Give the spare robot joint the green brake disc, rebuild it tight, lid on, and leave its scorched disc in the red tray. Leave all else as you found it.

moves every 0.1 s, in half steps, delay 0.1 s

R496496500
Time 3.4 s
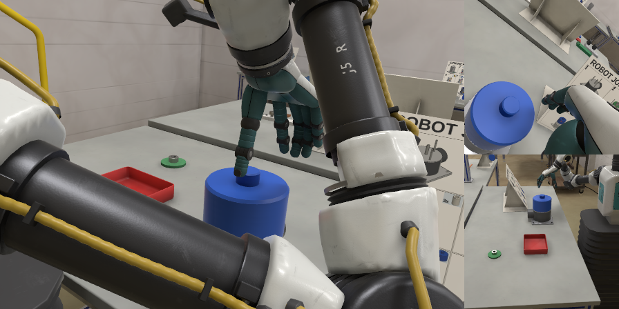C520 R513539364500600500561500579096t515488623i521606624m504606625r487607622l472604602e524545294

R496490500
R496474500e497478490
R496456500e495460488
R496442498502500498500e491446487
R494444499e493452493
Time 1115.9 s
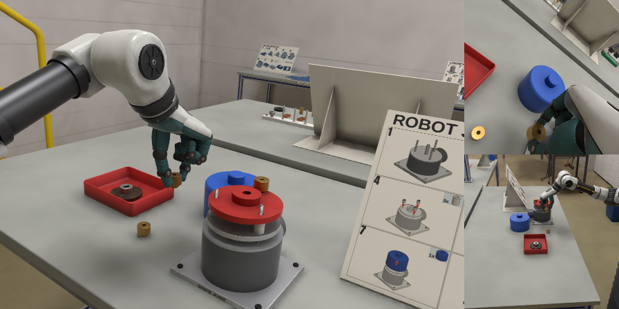C520 R481561394499600499557501582010t515529624i516563625m507545563r490542556l478542551e414537318

R519450492500468500500
R521458488500468500500
R524466481500468500500
R524474479500468500500
R524482475500468500500
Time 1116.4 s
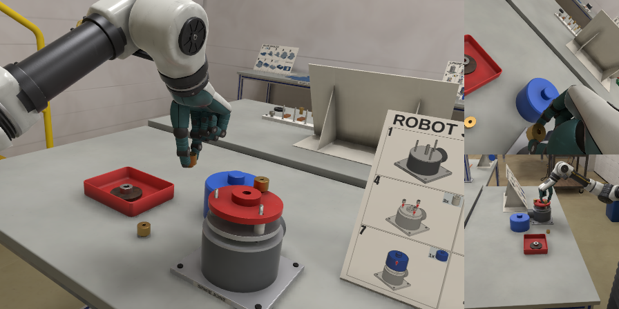C520 R487551391499600499532501595010t515529624i516563625m507545563r490542556l478542551e419532326

R523484473500466500500
R523488471500468500500
R525488471500468498500
R525488469500468498500
R525488471500468498500
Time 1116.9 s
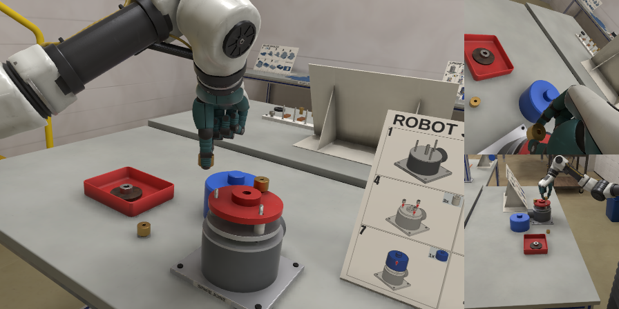C520 R494548384500600500505500600010t515529624i516563625m507545563r490542556l478542551e424526337

R518498476500476500500
R508510483498484500500
R501510488
hold
R494494497500500498500
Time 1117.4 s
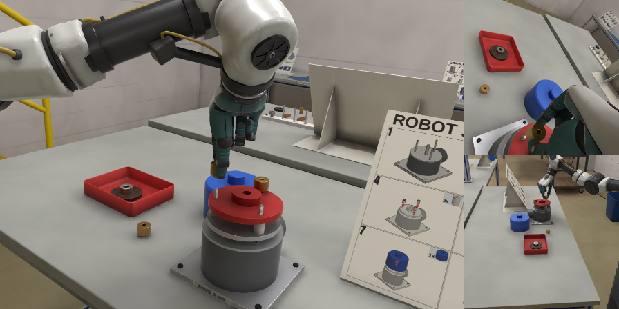C520 R498550380499600499489501599010t515529624i516563625m507545563r490542556l478542551e427514349

hold
hold
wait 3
R492496499
R488496499
hold
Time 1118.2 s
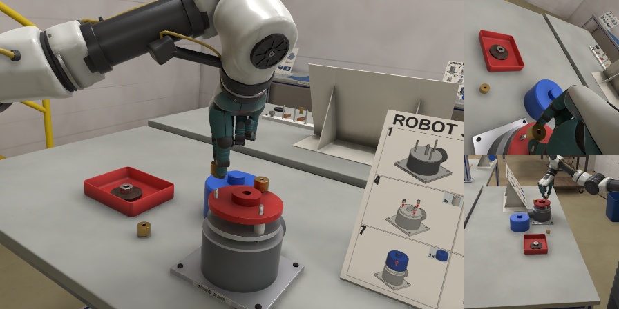C520 R498550379500600499489501599010t515529624i516563625m507545563r490542556l478542551e427515348

hold
hold
R494500501
R496502500
R496504498
R494502499
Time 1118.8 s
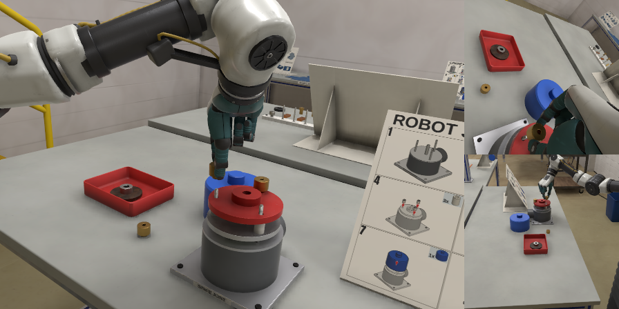C520 R498550379500600499489501599010t515529624i516563625m507545563r490542556l478542551e427516348

R492504499
R492504501
R494504499
R494504499
R494504499
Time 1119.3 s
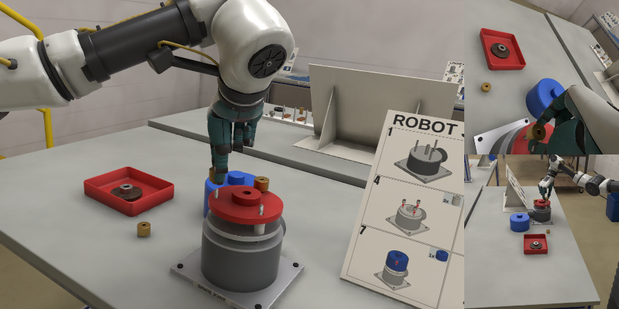C520 R498552379500600499489501599010t515529624i516563625m507545563r490542556l478542551e427517347

R494504499
hold
R494498501
hold
hold
